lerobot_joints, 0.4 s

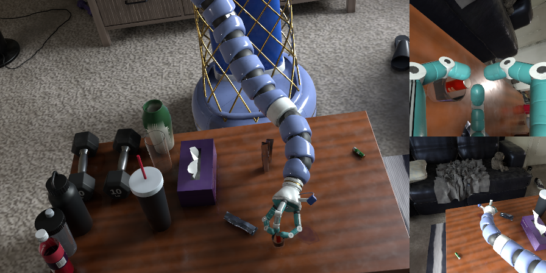R joints -49 15 12 8 -61 -18 150, 985 13 71, 87 -42 -25, -26 -84 48, 21, tips 0 -18 132, 15 8 131, -18 10 131. Torso joints 185. Camera 1875 -19 1404, -70 -9 -71, 2 99 -15
{"j1.pos": -49.3, "j2.pos": 15.3, "j3.pos": 12.0, "j4.pos": 8.3, "j5.pos": -61.4, "j6.pos": -17.9, "j7.pos": 149.5, "grip.pos": 15, "thumb_x.pos": 0.0, "thumb_y.pos": -18.0, "thumb_z.pos": 131.6, "index_x.pos": 14.7, "index_y.pos": 8.5, "index_z.pos": 131.0, "middle_x.pos": -17.6, "middle_y.pos": 10.0, "middle_z.pos": 131.3, "t1.pos": 184.9}

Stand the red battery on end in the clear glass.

{"j1.pos": -49.2, "j2.pos": 12.6, "j3.pos": 11.5, "j4.pos": 14.5, "j5.pos": -52.6, "j6.pos": -21.9, "j7.pos": 134.8, "grip.pos": 51, "thumb_x.pos": 0.0, "thumb_y.pos": -47.6, "thumb_z.pos": 145.1, "index_x.pos": 43.3, "index_y.pos": 25.0, "index_z.pos": 145.6, "middle_x.pos": -43.5, "middle_y.pos": 24.8, "middle_z.pos": 145.6, "t1.pos": 184.9}
